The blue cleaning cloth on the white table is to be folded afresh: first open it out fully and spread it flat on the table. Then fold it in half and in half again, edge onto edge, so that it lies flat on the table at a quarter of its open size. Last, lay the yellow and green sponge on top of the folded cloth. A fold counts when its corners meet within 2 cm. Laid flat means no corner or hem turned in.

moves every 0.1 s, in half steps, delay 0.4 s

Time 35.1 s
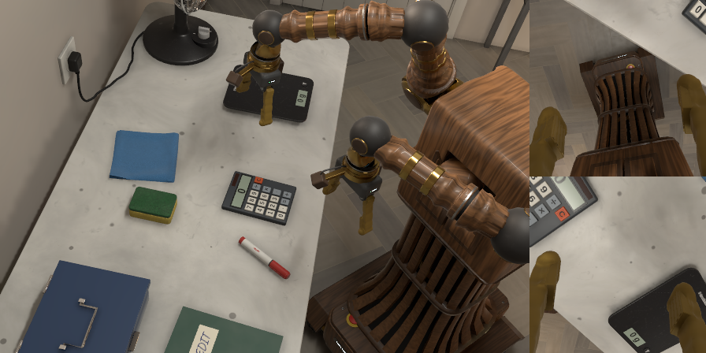C551 R519769515489599499458497591097e600693505 L569767448500600500444500583100e634720408

R407532405492540530500e437580449
R407532403492538530500e435592445
R407532405494538532500e435606443
R407532407494538532496
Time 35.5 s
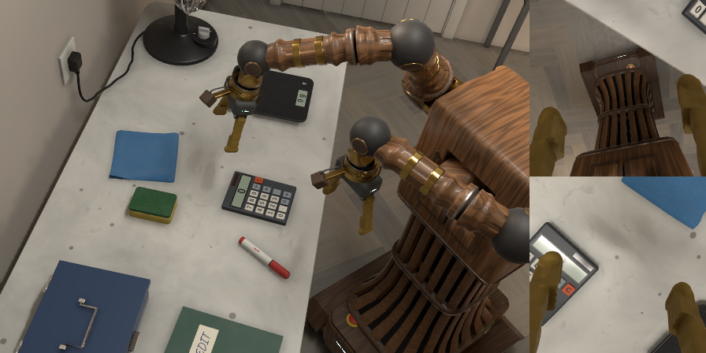C551 R503774500474596500479494598094e594700499 L569767448500600500444500583100e634720408

R409532407494540532500
R417530412494536530500
R443524435495526522500
hold
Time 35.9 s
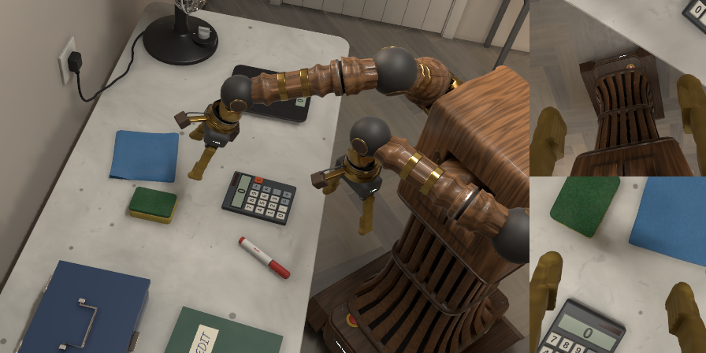C551 R487780484459591505502496600090e587712491 L569767448500600500444500583100e634720408

R493504488
hold
hold
hold
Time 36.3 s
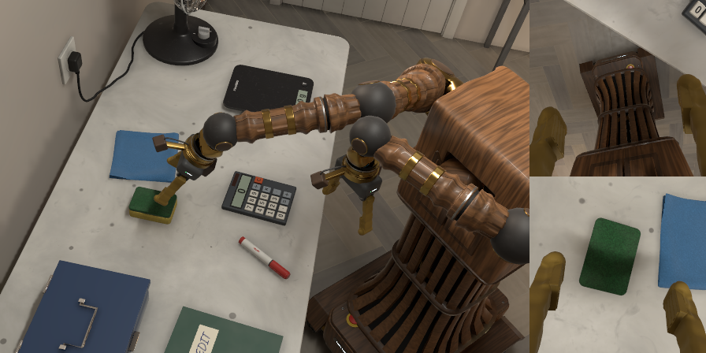C551 R476784472449585511519500598090e581726485 L569767448500600500444500583100e634720408

hold
hold
R506496504
hold
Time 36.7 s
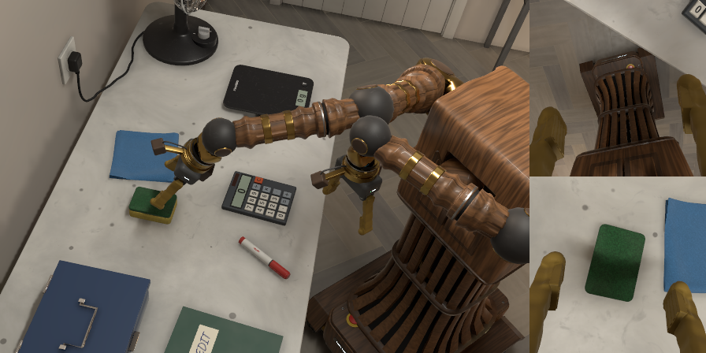C551 R476784472448585511520500598090e581727485 L569767448500600500444500583100e634720408

hold
hold
R490532509498500498500
R477562511498500498497
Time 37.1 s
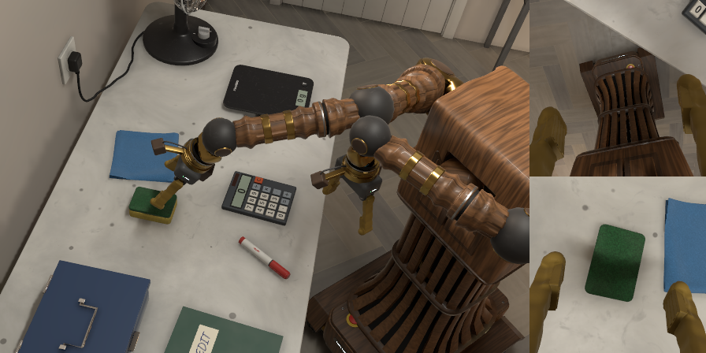C551 R476784472448585510519500598090e581727485 L569767448500600500444500583100e634720408

R469586514500500496500
R475584513
R487574511
R498562506
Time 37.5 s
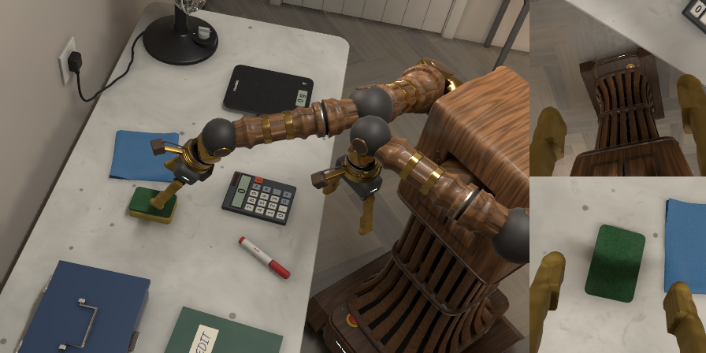C551 R474788473449585510519500598087e578729486 L569767448500600500444500583100e634720408

R504542504
R506520504
hold
R506500504498500500463
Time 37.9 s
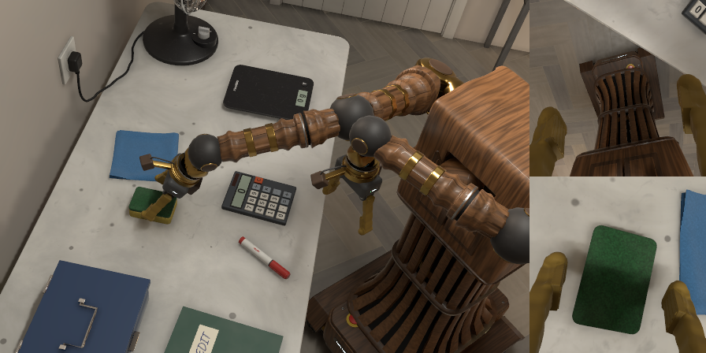C551 R470801474450586511520499598087e572737488 L569767448500600500444500583100e634720408

hold
hold
hold
hold
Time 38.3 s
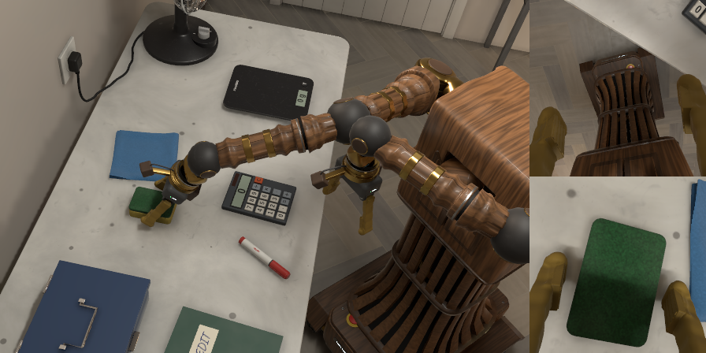C551 R470804474450586511519499598086e572739487 L569767448500600500444500583100e634720408

hold
hold
hold
R514476495500494498500
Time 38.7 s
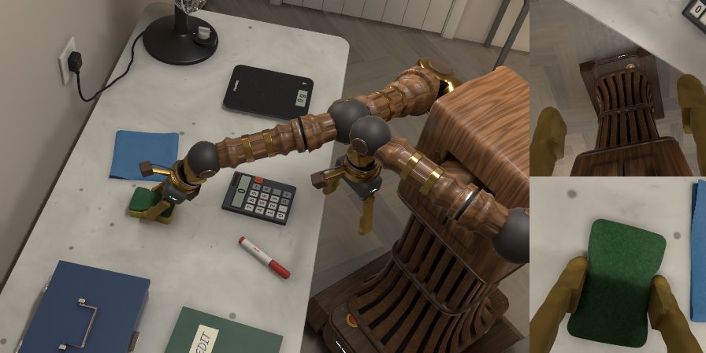C551 R470804474450586510520500598052e572739488 L569767448500600500444500583100e634720408

R523458481500484496500
R543458450501464490500
R566474421501444484500
R579490398501430480500
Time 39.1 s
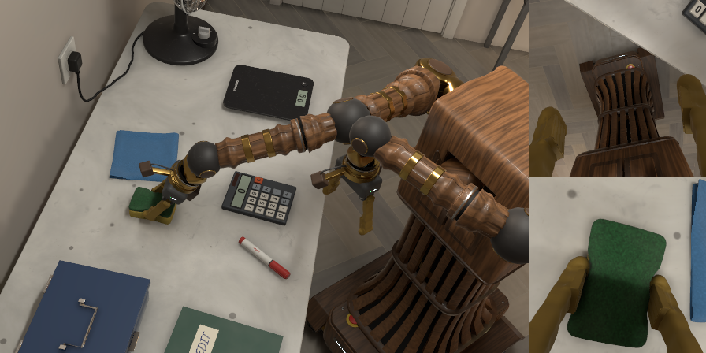C551 R470803473450586510519500598051e572738488 L569767448500600500444500583100e634720408

R585498392501426480500e496512498
R577508404501434482500e486530497
R564522425499448484500
R542528454499466490500
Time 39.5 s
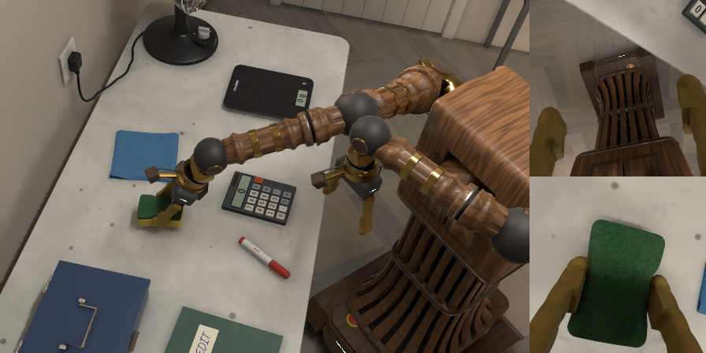C551 R477799462455589499493498600051e576731487 L569767448500600500444500583100e634720408

R525530481498482494531
hold
R508510502
R506502504500500500500
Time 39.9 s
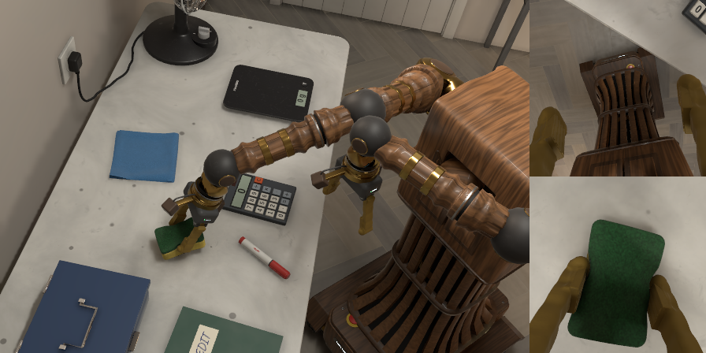C551 R487801448466593487462499593051e577731486 L569767448500600500444500583100e634720408

hold
hold
hold
R506452506
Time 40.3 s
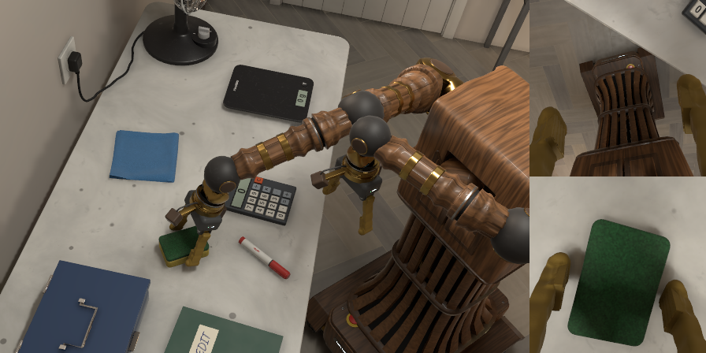C551 R488804447467593485459500591082e577732486 L569767448500600500444500583100e634720408

R503410516498498500497
R492396548498492500500
R480420587500484500496 L504498502
R468456620500476500500
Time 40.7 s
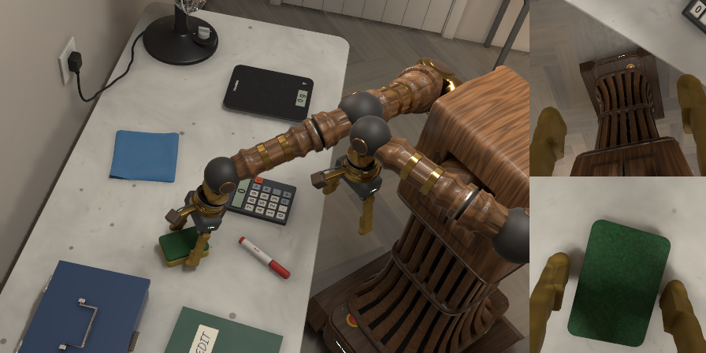C551 R488803447467593486459500591082e577731486 L569767448500600500444500583100e634720408

R463480634500472500500
R463490642500472500500e438502581
R461496644500472500496e434514583
R461498644500472500500e434524587
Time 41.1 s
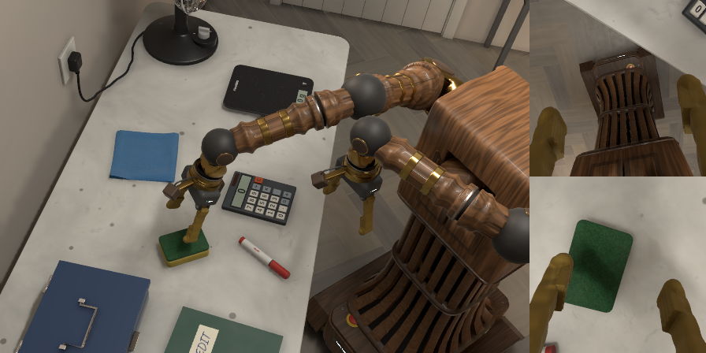C551 R485789458468593483453500588078e576722493 L569767448500600500444500583100e634720408

R461498646500472500500e431534592
R461498646500472500500e433546594
R463496646500472500496
R463498644500472500500
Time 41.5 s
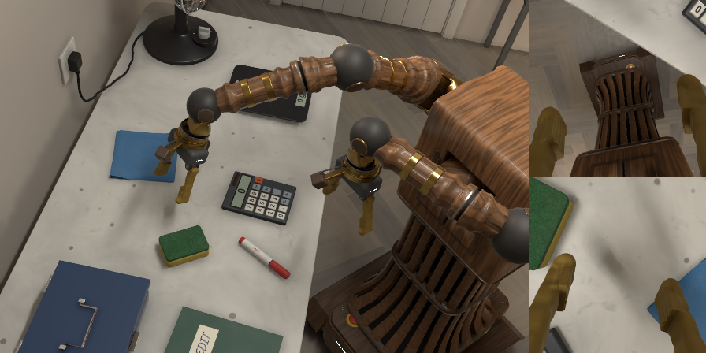C551 R478788480471593478439500580074e569717508 L569767448500600500444500583100e634720408

R467498638500472500500
R479500601500480502500
R493500558
hold
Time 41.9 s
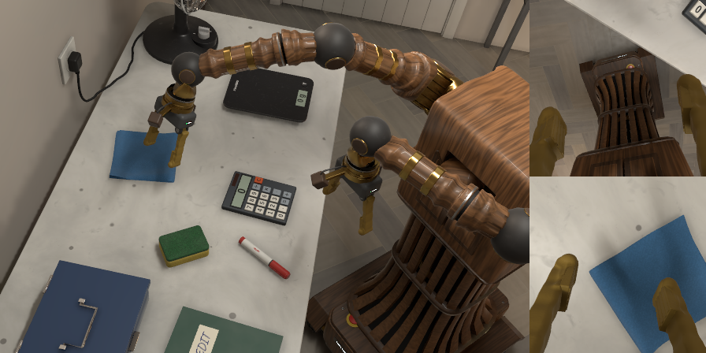C551 R471788503476593474427500569070e561719524 L569767448500600500444500583100e634720408

hold
hold
hold
hold
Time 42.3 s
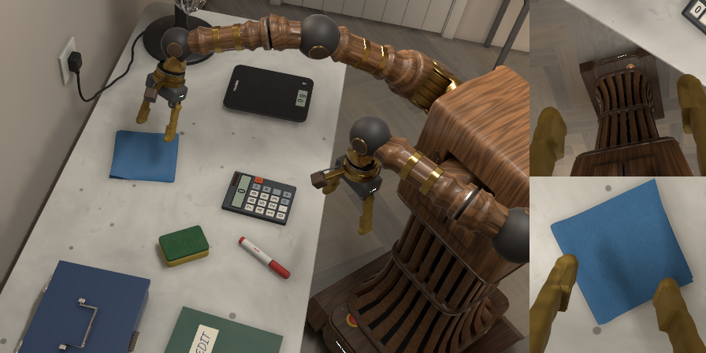C551 R467788516478593471421500562070e557723533 L569767448500600500444500583100e634720408

R506498500
hold
hold
R508498500
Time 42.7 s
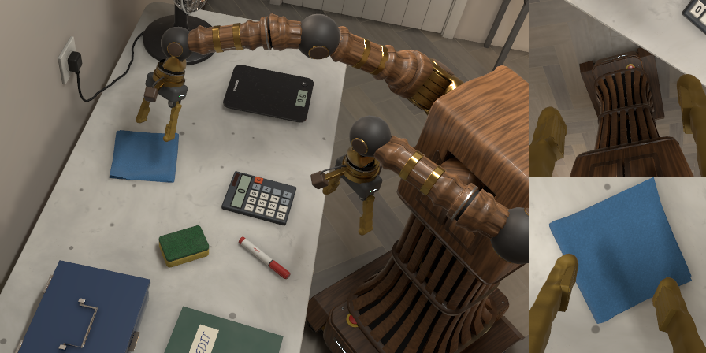C551 R467788516478593472421500562070e557723533 L569767448500600500444500583100e634720408

hold
hold
R502536492
R495570482
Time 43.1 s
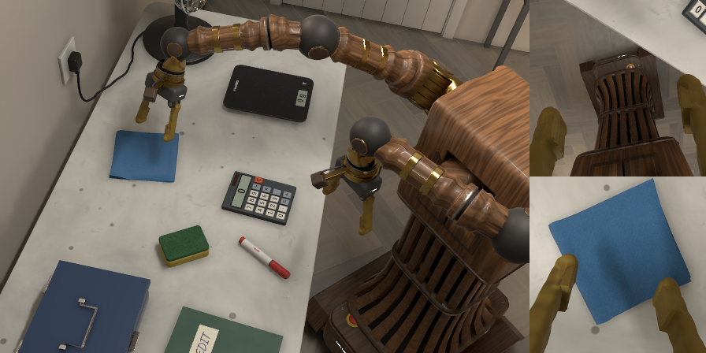C551 R467788516478593472422500562070e557724533 L569767448500600500444500583100e634720408

R493590482
R497580488
R504550496
hold
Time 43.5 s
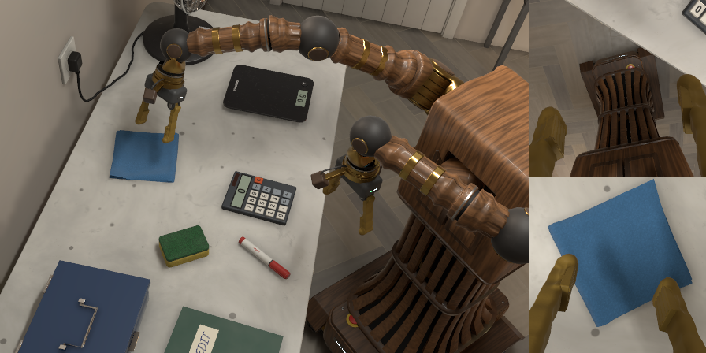C551 R466792514478593472421500562070e556726532 L569767448500600500444500583100e634720408

R508508502
hold
hold
hold
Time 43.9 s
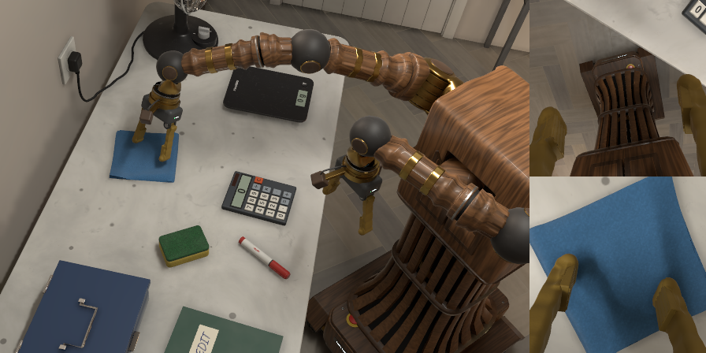C551 R464803513478593472422500562070e553733532 L569767448500600500444500583100e634720408

R510500503
R510502503
R508506502
R508508502
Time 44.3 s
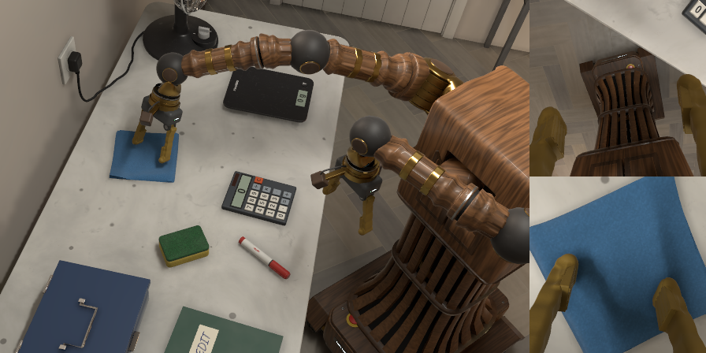C551 R464803513478593472422500562070e553733532 L569767448500600500444500583100e634720408

R508510502
R508510502
R510510501
R508510502
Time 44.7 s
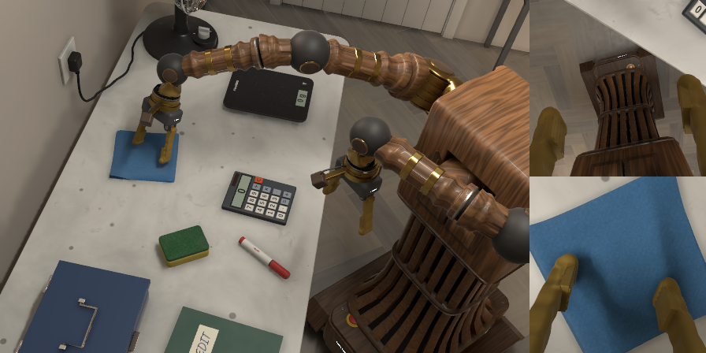C551 R464804513478593472422500562070e553733532 L569767448500600500444500583100e634720408

R508510502
R508512504
R508498502
hold
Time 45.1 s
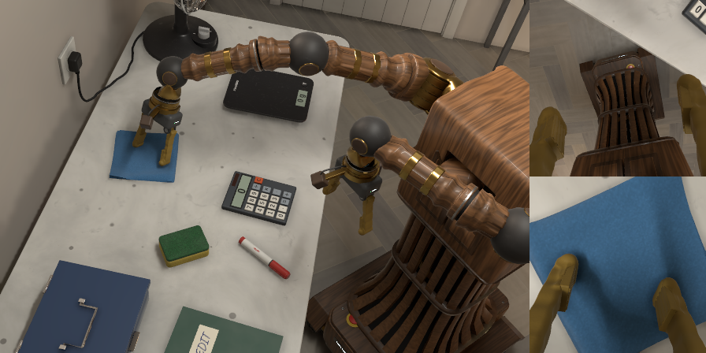C551 R464806513477593472421500562070e553734532 L569767448500600500444500583100e634720408

hold
hold
hold
hold
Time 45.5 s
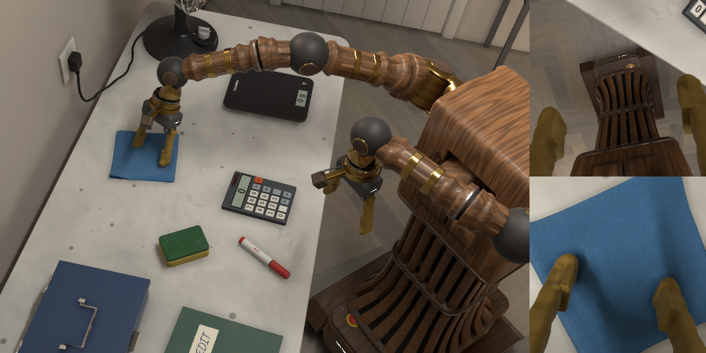C551 R464806513478593472421500562070e553734532 L569767448500600500444500583100e634720408

R516502501508542492500
R522504501513580483500
R530504498517598477500 L504500500
R534504502515592477500
R538504506511582477500
R540504508507576478500
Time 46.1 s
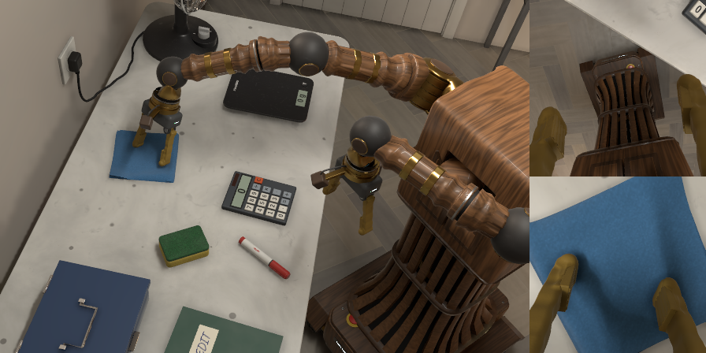C551 R465806513477595478433501574070e554733528 L569767448500600500444500583100e634720408

R544504508505570476500
R547506510503568476500
R551506513501566474500
R551506515499564476500
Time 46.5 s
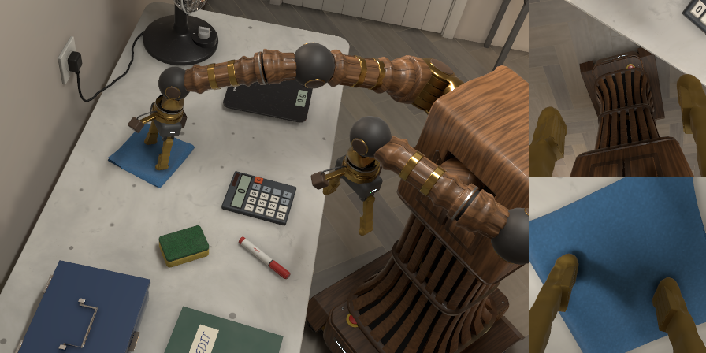C551 R469806513483598495476500597070e555734519 L569767448500600500444500583100e634720408

R551504517497562482500
R551504517497560490500
R553504517498558494500
R551504519500556498500
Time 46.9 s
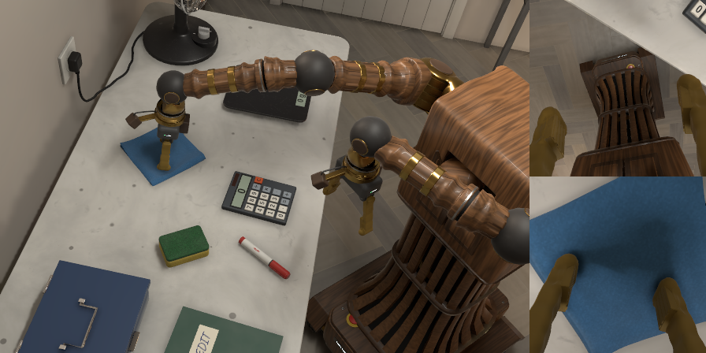C551 R474807514494600500508500600070e555736518 L569767448500600500444500583100e634720408

R551504521500554498500
R551504521500552500500e513496471
R551504521500550500500
R549504522500548500500
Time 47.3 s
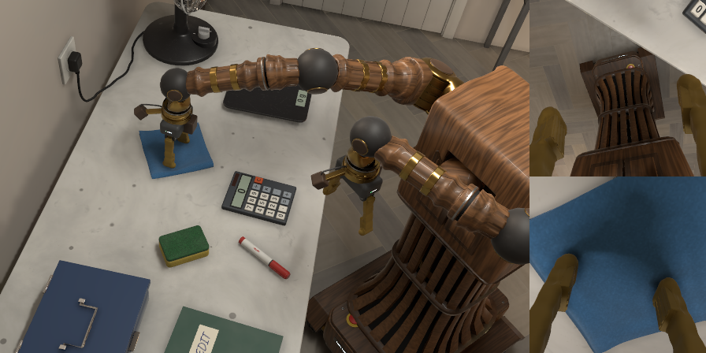C551 R481807516499600500540500592070e558730516 L569767448500600500444500583100e634720408

R547504520500546498500
R547504520500542498500
R545504520500540498500
R543504520500538500500
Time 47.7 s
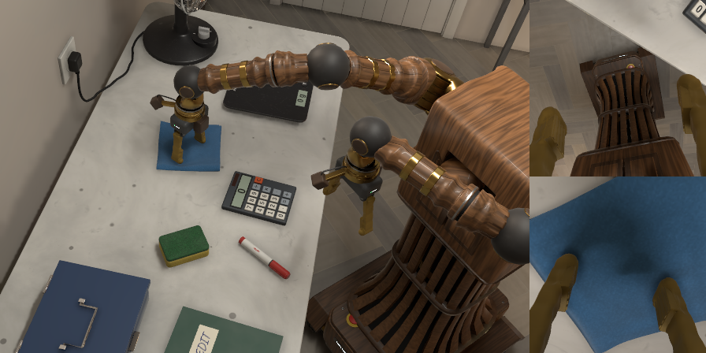C551 R488807519499600500564500577070e563724511 L569767448500600500444500583100e634720408

R541504520500534500500
R539504520500532500500
R537504518500528498500
R535504516500526498500
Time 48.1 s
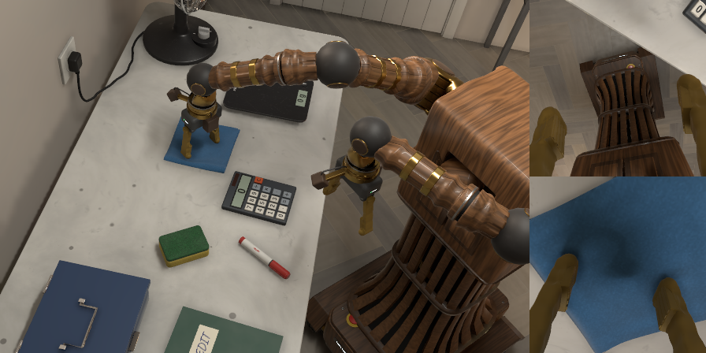C551 R495807522500600500580500560070e566720509 L569767448500600500444500583100e634720408

R531504514500522498500
R529504513500520500500
R520504509
hold
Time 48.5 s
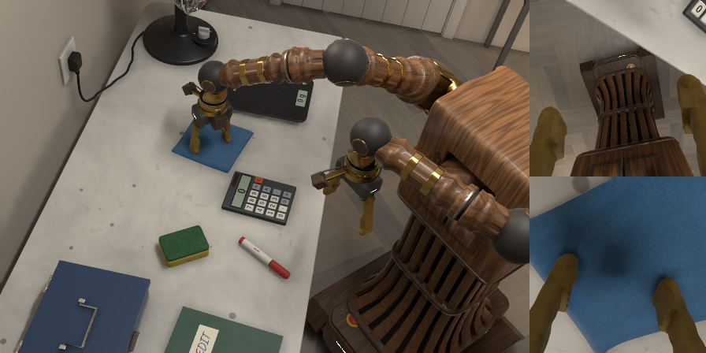C551 R501807525500600501590500544070e569717507 L569767448500600500444500583100e634720408

hold
hold
hold
hold
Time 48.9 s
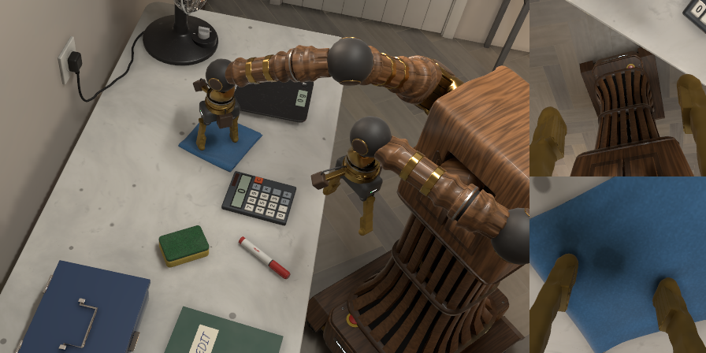C551 R504807526499600501593500536070e571716506 L569767448500600500444500583100e634720408

hold
R506480504498502500490
R508460504498498500490
R516452507500478500490
R527458511500452500489e506488504
R537474514500432500500e509482512
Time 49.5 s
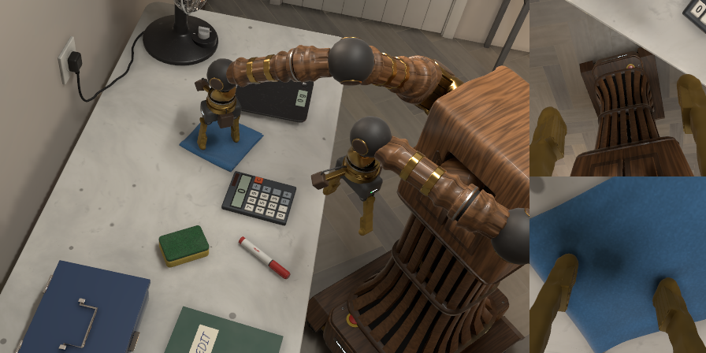C551 R504807526500600501594500535066e571715506 L569767448500600500444500583100e634720408

R543486518500420500484e507480518
R547492520500414498500
R549492520500412500485
R549494520500412500500
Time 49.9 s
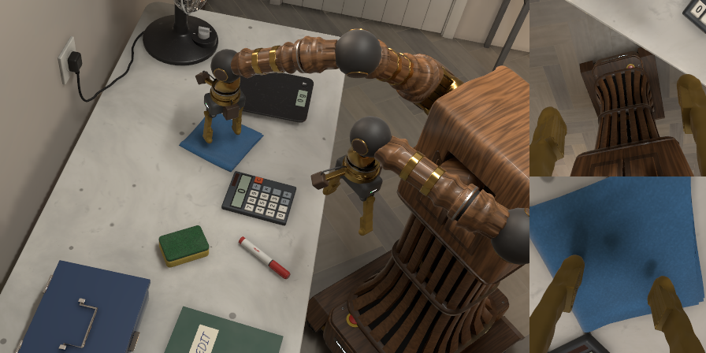C551 R508800528499600500585500553060e575710508 L569767448500600500444500583100e634720408

R549492520500412500494
R549494520500412500500
R549494520500412500495
R549494520500412500500
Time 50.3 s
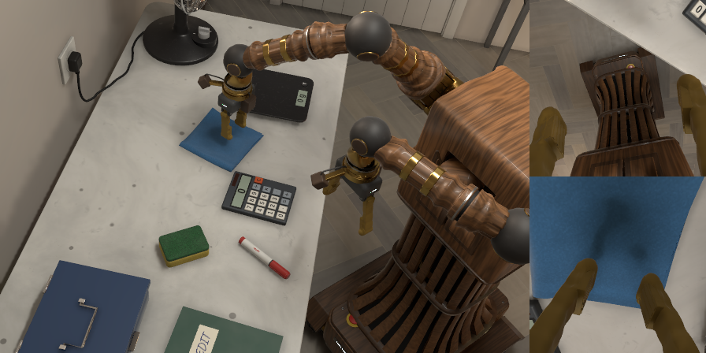C551 R515799531499600500550500587038e579702514 L569767448500600500444500583100e634720408

R545494518502416500500
R533494512502440500500
hold
R508496504500488500500
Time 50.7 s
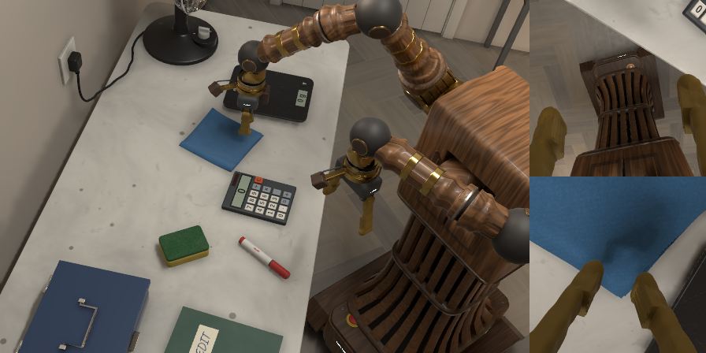C551 R522798534499600500503500600027e584695523 L569767448500600500444500583100e634720408

hold
hold
hold
R502514498
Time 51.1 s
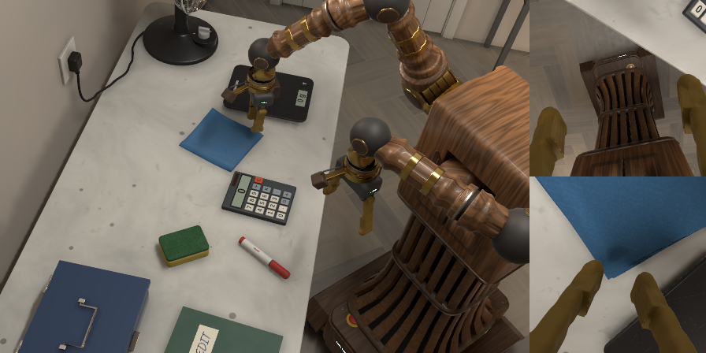C551 R526798535499600500477500597027e586693527 L569767448500600500444500583100e634720408

R500530494
R497544490
R497546488e451542472
R498536492500500500500
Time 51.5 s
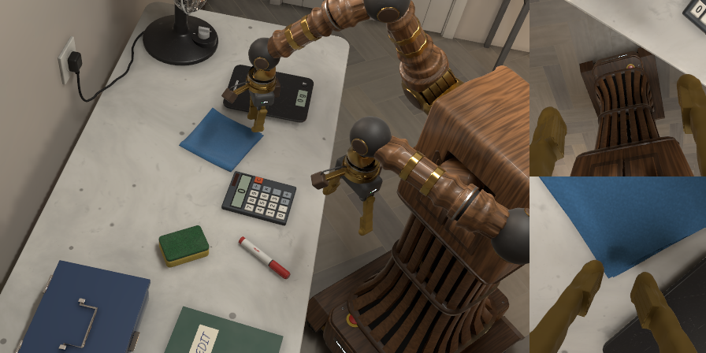C551 R526798535499600500476500597027e586693528 L569767448500600500444500583100e634720408

R500524496
R502512500
hold
hold
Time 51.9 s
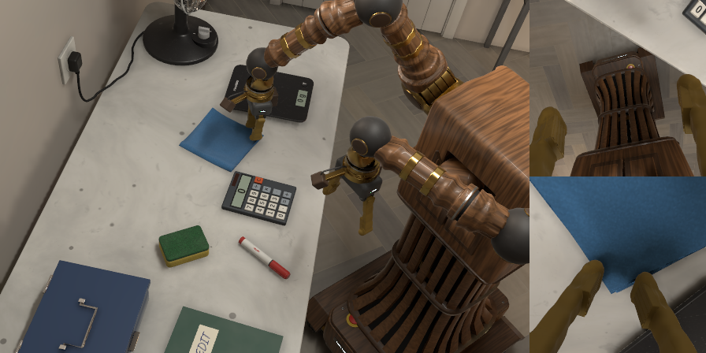C551 R526805533500600500476500597027e582696526 L569767448500600500444500583100e634720408

hold
hold
R502500502
hold
R502500502500500500490
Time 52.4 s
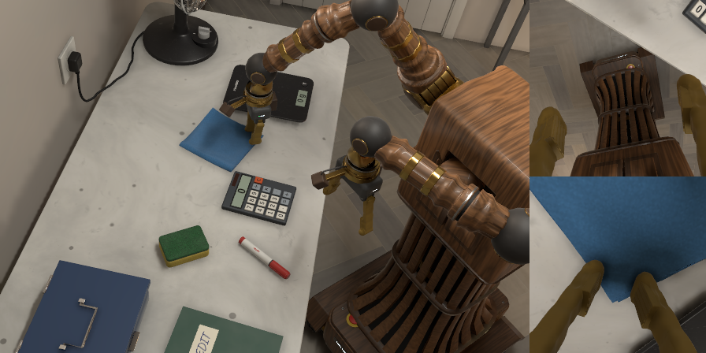C551 R526807533500600500476500597027e581697526 L569767448500600500444500583100e634720408

R502502502500500500490
R502502502500500500490
R502502502500500500491
R502500502500500500491
R502500502500500500495
hold
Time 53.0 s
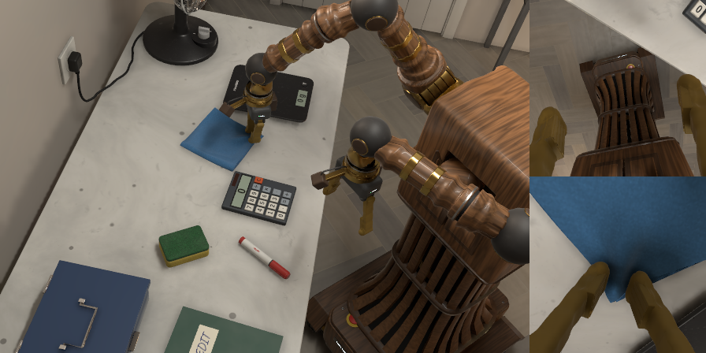C551 R525807533500600500476500597017e581697526 L569767448500600500444500583100e634720408

hold
hold
hold
hold
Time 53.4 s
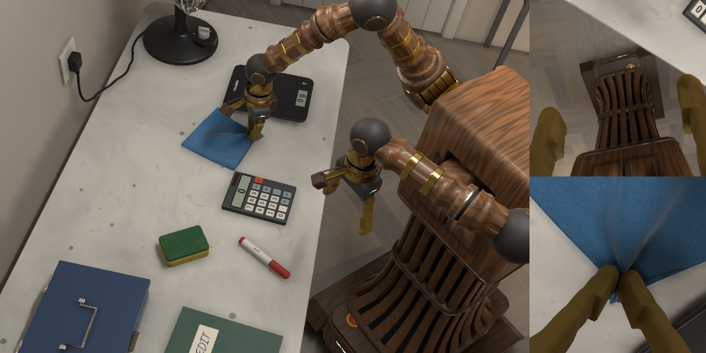C551 R526807533500600500476500597002e581697526 L569767448500600500444500583100e634720408

hold
R502500504
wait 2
R498474494500510500500
R491448484500522500500
R480418467500534500500
R471402451500542500500
R461400434500548500500
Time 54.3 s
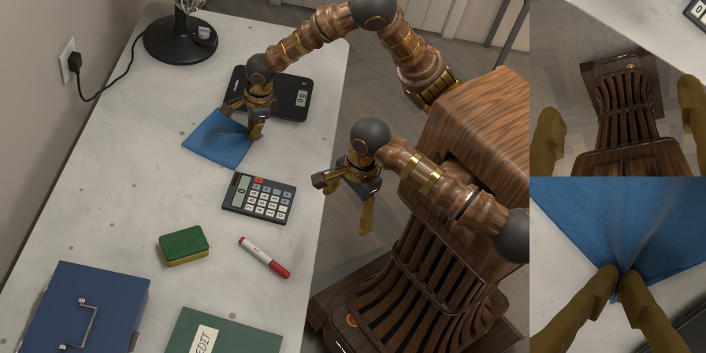C551 R526807533500600500476500597002e581697526 L569767448500600500444500583100e634720408

R456408426500548500500
R467436442500534500500
R482464467
R495486488
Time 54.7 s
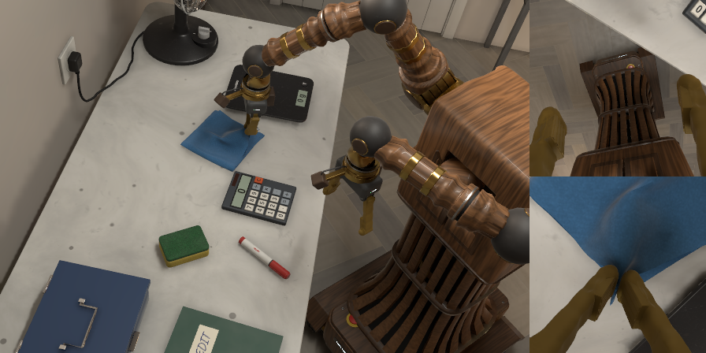C551 R522795528500600500495500600002e587695518 L569767448500600500444500583100e634720408

R500496498498502500500
hold
hold
hold
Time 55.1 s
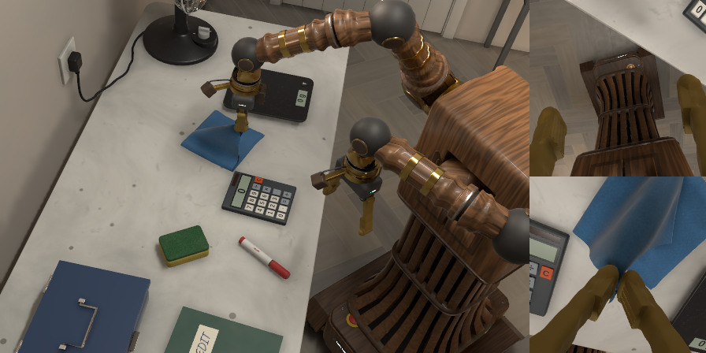C551 R516785519500600501513499599002e588696513 L569767448500600500444500583100e634720408

hold
hold
hold
R504498502
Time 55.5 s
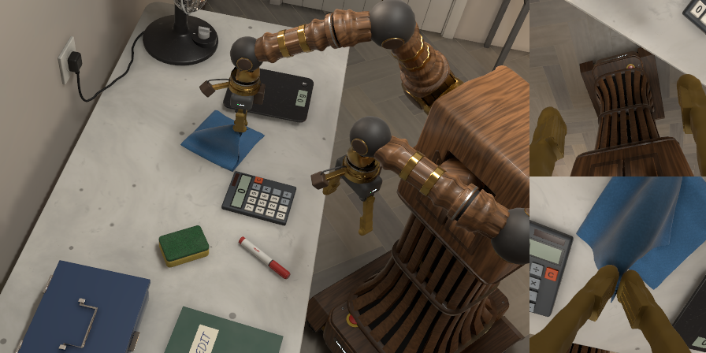C551 R516785518500600500513500599002e588696513 L569767448500600500444500583100e634720408

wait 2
R480482467500518500500
R456472432500536500500
R439474401500548500500
R434492389500554500500
R436518389500554500500
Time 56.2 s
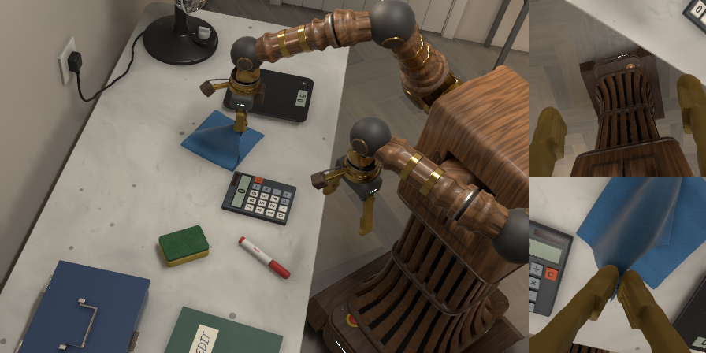C551 R516784518500600500514500599002e587697512 L569767448500600500444500583100e634720408

R438542393500554500500
R445568401498554500500
R451586412498552502500
R462594430498548502500
